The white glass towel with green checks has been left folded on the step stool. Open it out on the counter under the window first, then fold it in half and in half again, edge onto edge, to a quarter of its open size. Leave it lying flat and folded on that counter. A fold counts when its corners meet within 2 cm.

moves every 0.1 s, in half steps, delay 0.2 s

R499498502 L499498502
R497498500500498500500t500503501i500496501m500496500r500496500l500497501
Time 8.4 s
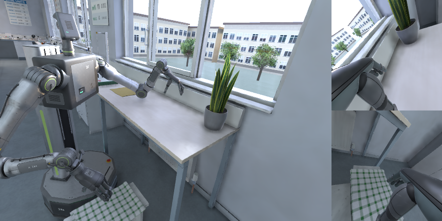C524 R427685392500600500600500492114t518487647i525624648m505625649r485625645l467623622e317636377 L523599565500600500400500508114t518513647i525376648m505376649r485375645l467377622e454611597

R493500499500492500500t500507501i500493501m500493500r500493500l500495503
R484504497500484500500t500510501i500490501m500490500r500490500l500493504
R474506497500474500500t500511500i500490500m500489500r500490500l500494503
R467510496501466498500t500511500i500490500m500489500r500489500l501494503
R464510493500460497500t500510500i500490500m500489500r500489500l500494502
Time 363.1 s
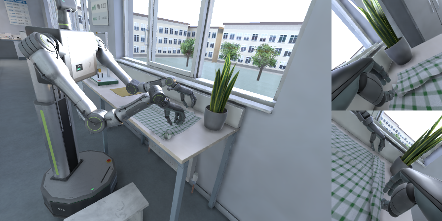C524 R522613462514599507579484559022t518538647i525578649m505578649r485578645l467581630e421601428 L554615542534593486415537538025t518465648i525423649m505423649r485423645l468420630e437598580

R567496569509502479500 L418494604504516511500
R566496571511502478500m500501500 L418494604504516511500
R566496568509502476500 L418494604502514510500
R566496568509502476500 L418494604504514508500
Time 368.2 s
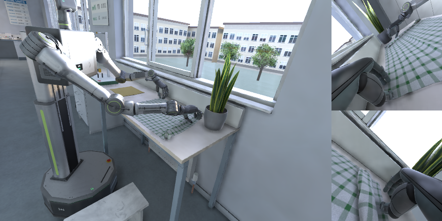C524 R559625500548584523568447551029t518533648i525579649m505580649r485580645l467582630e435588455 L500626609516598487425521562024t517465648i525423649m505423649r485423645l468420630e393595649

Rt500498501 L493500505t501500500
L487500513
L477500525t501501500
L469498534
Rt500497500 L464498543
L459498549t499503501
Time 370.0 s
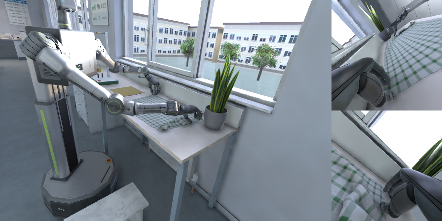C524 R559625500548584523568447551029t518533648i525579649m505580649r485580645l467582630e435588455 L480627633516598487425521562025t518465648i525423649m505423649r485423645l468420630e371577670

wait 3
R494492498t500498500i500498500m500499500r500498500l500499500
R493484496t500501500i500499500m500499500r500496500l500496500 Lt500502501
R490468494t500508498i500496499m500498499r500494500l500494500
R488454490t501518496i500492498m500496499
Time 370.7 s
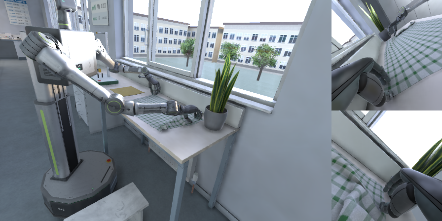C524 R559625500548585523568447552029t518532648i525579649m505580649r485580645l467582630e435588455 L480627633516598487425521562024t518465648i525423649m505423649r485423645l468420630e371577670

R480446483t502525492i500487496m500494498r500497500
R473446473499498502500t500495502i500502501m500501501r500502500l500502500
R461458457498498506500i500506502m500501501r500503500l500503500
R449472439497496510500
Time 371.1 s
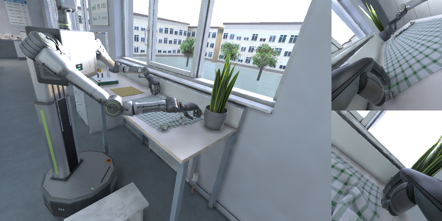C524 R557618499548584523568447551008t519548644i525571647m505575648r485574645l467576630e433591454 L480626633516598487425520562024t518465648i525423649m505423649r485423645l468420630e371577670

R436484423496496515500t499494501
R430492413493496518500 Lt499503500
R426498407493494518500
R425500406492494519500
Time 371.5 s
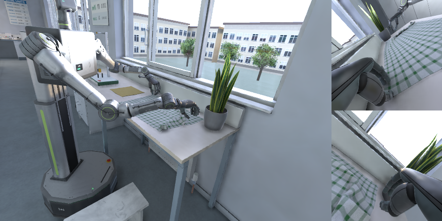C524 R549613490544587522569452554023t518535648i525576649m505577649r485577645l467579630e428596448 L480626633516598487425520562024t518465648i525423649m505423649r485423645l468420630e371577670

R423500405493494520500
R423500405493494520500
R423500405493494520500 Lt500502500
R423500405492494519500
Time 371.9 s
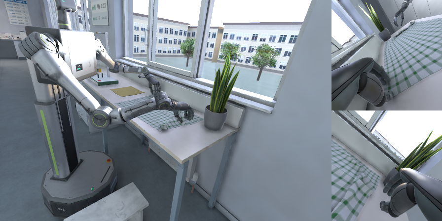C524 R536613473534592519572462558024t518535648i525576649m505576649r485577645l467579630e422601436 L480626633516598487425521562025t518466648i525423649m505423649r485423645l468420630e371577670

R427500410493494518500
R434500416494496516500
R449500434496496515500
R463500454
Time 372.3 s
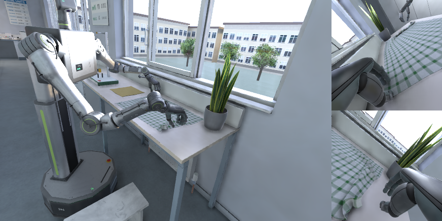C524 R523613457523596515574472561024t518535648i525576649m505576649r485577645l467579630e417603422 L480627633516598487425521562025t518465648i525423649m505423649r485423645l468420630e371577670

R481498476498498506500
R491498489
hold
hold
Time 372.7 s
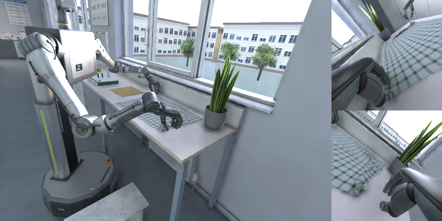C524 R515614447517598514575478563024t518535648i525576649m505576649r485577645l467579630e414603413 L480627633516598487425521562025t518466648i525423649m505423649r485423645l468420630e371577670

hold
hold
hold
R500500497 Lt500501501
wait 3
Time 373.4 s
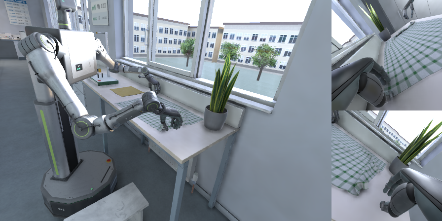C524 R515614447516598513575479563024t518535648i525576649m505576649r485577645l467579630e414602413 L480627633516598487425521562025t518466648i525423649m505423649r485423645l468420630e371577670

L498500499
Lt499501500
R497500503
R496500517504506495500
R492500538508514491500
R488498561511524483500
R486498577514530477500
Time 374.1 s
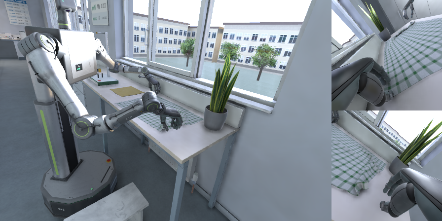C524 R515614448517598513575478563024t518535648i525576649m505576649r485577645l467579630e414603414 L480626633516598487425520562024t518465648i525423649m505423649r485423645l468420630e371577670

R485500581515530476500
R485504574514528477500
R490514549510520485500
R494526526
